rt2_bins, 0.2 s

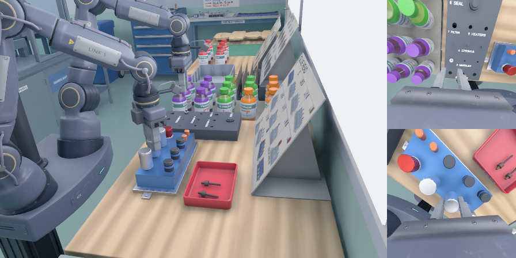R 400 7 55, 0 0 -100, 74 -68 0, 33. L 407 346 107, 0 0 -100, 1 -100 0, 28. Base. Camera 720 -724 475, -23 87 -44, 97 23 -7

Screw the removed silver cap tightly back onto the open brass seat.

0 128 128 128 128 128 126 144 128 128 128 128 128 128 191 128 128 128
